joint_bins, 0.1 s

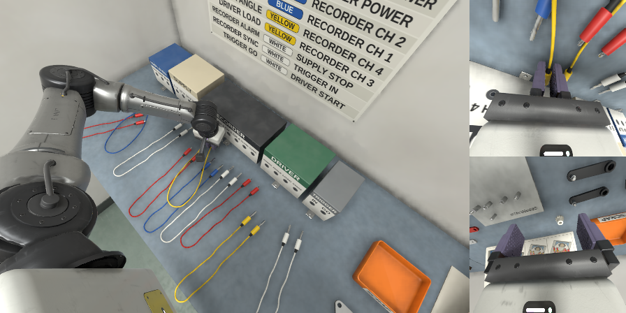R joints 8 84 -23 122 77 -81 35, 356 -446 957, 0 0 -100, 0 100 0, 94. L joints 42 73 -71 112 62 -68 69, 401 415 848, 8 4 -100, -45 89 0, 12. Torso joints 380. Base. Head 50 62. Camera 202 49 1510, 30 36 -88, 77 -64 0

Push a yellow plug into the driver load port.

128 128 128 128 128 128 128 255 128 130 129 132 129 126 130 0 128 128 128 128 128 128
